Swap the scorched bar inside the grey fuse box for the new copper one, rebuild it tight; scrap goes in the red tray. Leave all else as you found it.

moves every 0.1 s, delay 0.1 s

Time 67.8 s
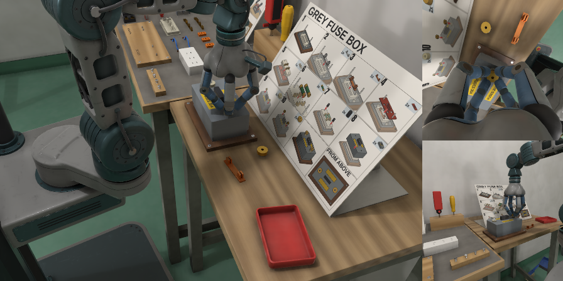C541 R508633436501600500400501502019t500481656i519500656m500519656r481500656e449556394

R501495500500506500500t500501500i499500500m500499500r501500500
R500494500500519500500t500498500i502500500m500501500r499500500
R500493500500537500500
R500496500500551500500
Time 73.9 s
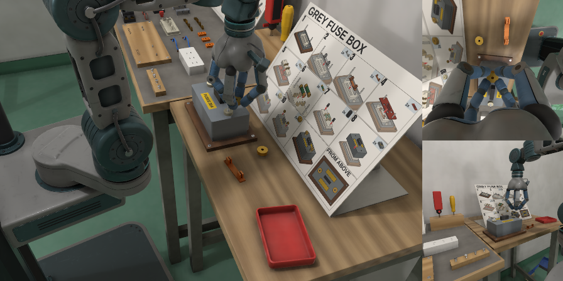C541 R513627428500600501414500551020t500481656i519500656m500519656r481500656e450556394

R520515471499550500500i486499493r516499492
R520515472500550500500i486499493r516499492
R521516472500551499500i486499493r516499492
R521516472500550499500
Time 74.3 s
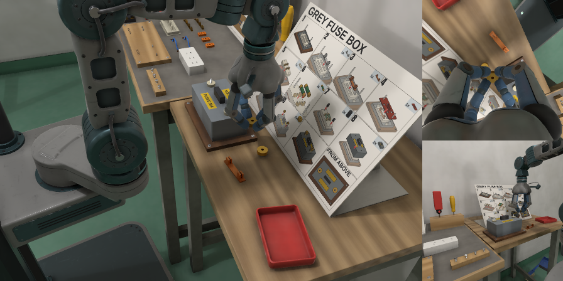C541 R522633416500600500470500595019t500481656i519500656m500519656r481500656e455556395

R519520474500548500500
R517523477500543500500
R512526484499530500500
R507526491499518500500
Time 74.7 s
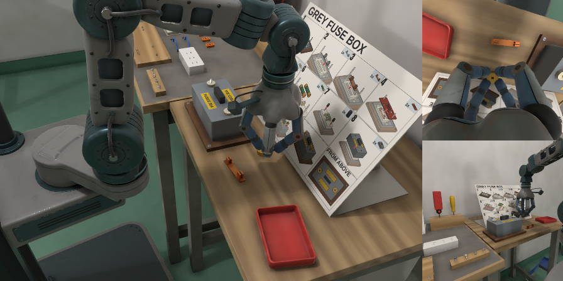C541 R529641406500600501530499595019t500481656i519500656m500519656r481500656e461557396

R502525496
R500522498500502499500
R500517500
R500512500
